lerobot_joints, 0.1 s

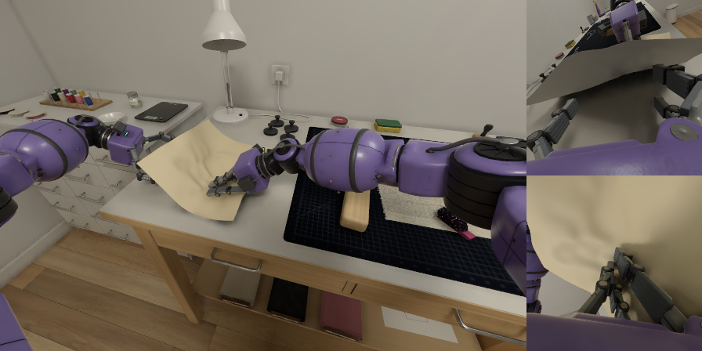R joints 113 32 -92 74 -32 28 21, 613 281 15, -5 85 -53, 4 -53 -85, 2. L joints 66 77 -36 44 -29 91 -110, 645 424 60, 24 -89 -38, -97 -19 -17, 128. Torso joints 394. Camera 196 23 430, 75 21 -63, 26 -96 0
{"right_j1.pos": 112.9, "right_j2.pos": 31.8, "right_j3.pos": -92.2, "right_j4.pos": 73.6, "right_j5.pos": -31.7, "right_j6.pos": 27.8, "right_j7.pos": 21.4, "right_grip.pos": 1, "left_j1.pos": 65.9, "left_j2.pos": 76.6, "left_j3.pos": -35.6, "left_j4.pos": 43.5, "left_j5.pos": -28.9, "left_j6.pos": 91.2, "left_j7.pos": -110.3, "left_grip.pos": 100, "t1.pos": 394.0}

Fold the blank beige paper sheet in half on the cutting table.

{"right_j1.pos": 113.0, "right_j2.pos": 31.7, "right_j3.pos": -92.3, "right_j4.pos": 73.5, "right_j5.pos": -31.8, "right_j6.pos": 27.8, "right_j7.pos": 21.5, "right_grip.pos": 4, "left_j1.pos": 66.2, "left_j2.pos": 76.4, "left_j3.pos": -35.8, "left_j4.pos": 42.9, "left_j5.pos": -29.1, "left_j6.pos": 91.5, "left_j7.pos": -110.4, "left_grip.pos": 99, "t1.pos": 394.0}
